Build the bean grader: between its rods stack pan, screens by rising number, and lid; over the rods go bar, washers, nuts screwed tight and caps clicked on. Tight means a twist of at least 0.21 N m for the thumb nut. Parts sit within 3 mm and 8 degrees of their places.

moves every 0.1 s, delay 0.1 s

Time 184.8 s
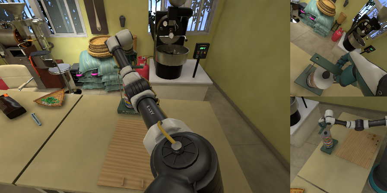C539 R473588443501600499506501600022t515527624i523564625m507564625r490543556l478541551e493572348 E438538

R501508497500501500500
R501512498500502500500
R501512499501503501500
R500512498
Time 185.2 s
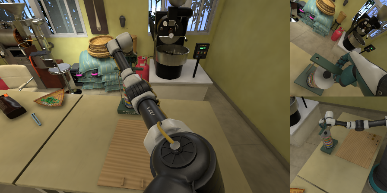C539 R473592443501600499508501600022t515527624i523564625m507564625r490543556l478541551e494575348 E438538

R501510498500502500500
R501508498
R501505498t504527491m498485494
R501502497
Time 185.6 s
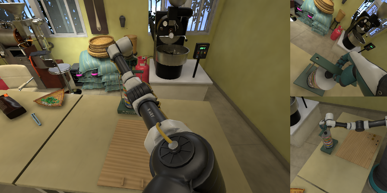C539 R473597443501600499510501599022t515527624i523564625m507564625r490543556l478541551e495577347 E438538

hold
hold
Rt502528490m500487494
hold
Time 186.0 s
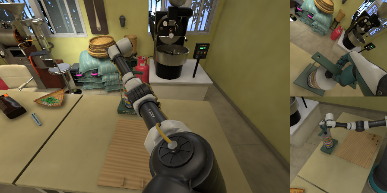C539 R473598443501600499510501600022t517527624i523564625m506563625r490543556l478541551e495578347 E438538

hold
R501499498
hold
R501500497t501528490
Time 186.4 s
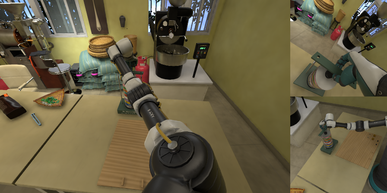C539 R473598443501600499510501600022t517527624i523564625m506563625r490543556l478541551e495578347 E438538

R501500497
R502500498
R501498499
R500498499
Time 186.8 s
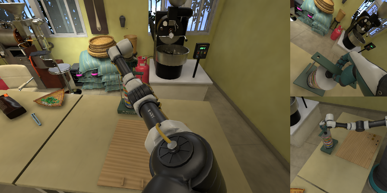C539 R473599443501600499510501599022t517527624i523564625m506563625r490543556l478541551e496579347 E438538

R499498497t500528490i499486496
R499498496
R501498495
hold
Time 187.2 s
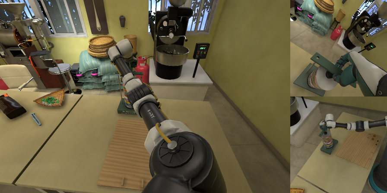C539 R473599443501600499510501600022t515527624i524564626m506564625r490543556l478541551e495579347 E438538

R503498497
hold
R502498498
hold
R502499498
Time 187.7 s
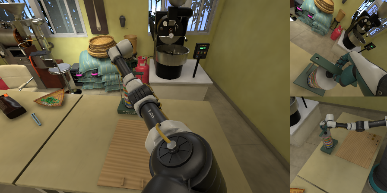C539 R473599443501600499510501600022t515527624i524564626m506564625r490543556l478541551e496579347 E438538

R501501498
R501502498
hold
hold
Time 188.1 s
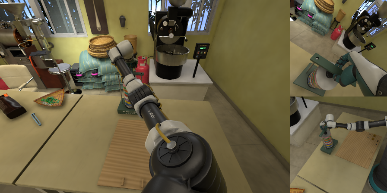C539 R473600443501600499510501600022t515527624i524564626m506564625r490543556l478541551e496580347 E438538

hold
R501502497
R501506497
R501509497
R501508498
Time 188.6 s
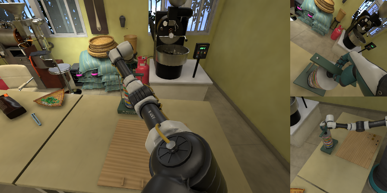C539 R473602443501600499510501600022t515527624i524564626m506564625r490543556l478541551e497581347 E438538

R501509498
R501509498
R501509497
R501508497
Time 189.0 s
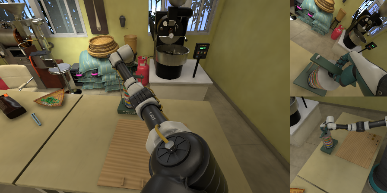C539 R473607443501600499510501599022t515527624i524564626m506564625r490543556l478541551e498583346 E438538

hold
R501508498
hold
hold
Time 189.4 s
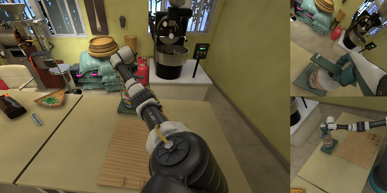C538 R473607444500600501510499599022t515527624i524564626m506564625r490543556l478541551e498584347 E438538

R500503498t502521494i499490497m499490497
R501500498t501507498i500497499m500496499
R502499499t500499500i500501500m500501500
R503499500t500497500i500503500m500503500
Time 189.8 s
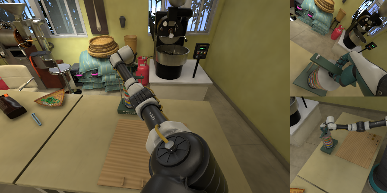C538 R473607444501600500510500600024t516526624i524564626m506564625r490543556l478541551e498583347 E438538

R505499500t499497500i499504500m500504500
R505498500
R502497498i500502500
R497497495
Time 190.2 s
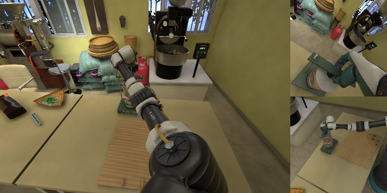C539 R474607444501600499510501599032t515521624i524567626m506568625r490543556l478541551e498582347 E438538

R494498493t500502499
R494498493t500502500i500502500r500500501l500500501
R495498493t500502500i500501500m500501500r500499502l500499503
R496498494r500498506
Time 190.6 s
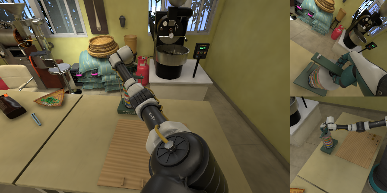C539 R472607443501600499510501599031t515523624i524569626m506568625r490543557l478541551e498583346 E438538

R500498497
R503498500r500499504l500500502
R505498501
R504497501r500500502l500500502
